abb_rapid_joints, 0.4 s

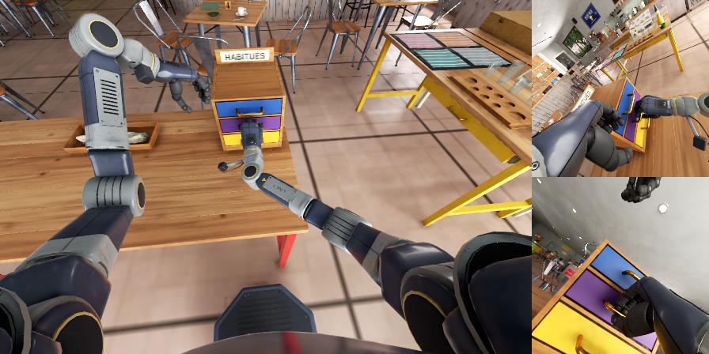R joints -2 39 -55 54 -76 -46 109, 708 8 140, 85 -1 -53, 53 0 85, 0, tips 16 37 124, 21 51 124, 4 49 124, -12 54 121, -27 53 109. L joints 15 68 -15 65 52 -97 -37, 628 143 318, 8 -11 -99, -57 81 -14, 40, tips 15 -20 124, 21 -74 125, 4 -75 125, -12 -75 122, -28 -77 109. Torso joints 590. Base. Head -6 54. Camera 108 -6 661, 58 -6 -82, -10 -100 0
T_ROB_R: MoveAbsJ [-1.9,38.9,-54.6,53.5,-75.8,-46.1,108.5], vmax, fine, tool0;
T_ROB_R: g_MoveTo 0.0;
T_ROB_R: Set_thumb [16.2,36.9,124.2];
T_ROB_R: Set_index [21.3,50.8,123.9];
T_ROB_R: Set_middle [4.0,49.1,124.4];
T_ROB_R: Set_ring [-12.2,54.0,120.8];
T_ROB_R: Set_little [-26.6,53.2,108.8];
T_ROB_L: MoveAbsJ [14.7,67.7,-14.8,65.3,52.3,-97.4,-37.0], vmax, fine, tool0;
T_ROB_L: g_MoveTo 39.9;
T_ROB_L: Set_thumb [14.8,-19.6,124.0];
T_ROB_L: Set_index [21.1,-74.4,125.4];
T_ROB_L: Set_middle [3.9,-74.5,125.4];
T_ROB_L: Set_ring [-12.3,-74.9,121.7];
T_ROB_L: Set_little [-27.8,-77.0,109.2];
Set_torso [589.8];
Set_base [0.0,0.0,0.0];
Set_head [-5.6,54.4];

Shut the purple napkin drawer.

T_ROB_R: MoveAbsJ [-1.8,38.8,-54.5,53.7,-75.7,-46.0,108.6], vmax, fine, tool0;
T_ROB_R: g_MoveTo 25.6;
T_ROB_R: Set_thumb [15.4,20.9,124.0];
T_ROB_R: Set_index [21.4,68.1,125.3];
T_ROB_R: Set_middle [4.0,66.8,124.9];
T_ROB_R: Set_ring [-12.3,67.9,121.3];
T_ROB_R: Set_little [-27.6,67.7,109.3];
T_ROB_L: g_MoveTo 40.1;
T_ROB_L: Set_thumb [14.9,-19.3,124.0];
T_ROB_L: Set_index [21.1,-74.6,125.4];
T_ROB_L: Set_middle [3.9,-73.8,125.4];
T_ROB_L: Set_ring [-12.2,-74.2,121.7];
T_ROB_L: Set_little [-27.7,-77.2,109.2];
